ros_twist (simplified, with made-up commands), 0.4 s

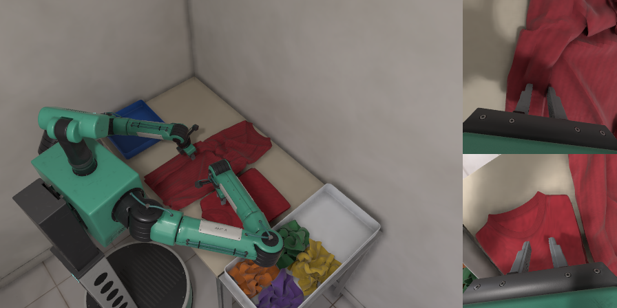R 426 -259 131, 0 0 -100, 43 90 0, 34. L 568 68 20, 21 -4 -98, -17 -98 0, 28. Base. Camera -203 -844 1543, 47 39 -79, 64 -77 0

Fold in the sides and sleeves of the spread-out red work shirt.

right_twist: {linear: {x: 0.000, y: 0.000, z: 0.000}, angular: {x: 0.00, y: 0.00, z: 0.00}}
right_gripper: {position: 0.034}
left_twist: {linear: {x: -0.003, y: -0.012, z: 0.001}, angular: {x: 0.01, y: 0.00, z: 0.00}}
left_gripper: {position: 0.011}
cmd_vel: {linear: {x: 0.000, y: 0.000}, angular: {z: 0.000}}
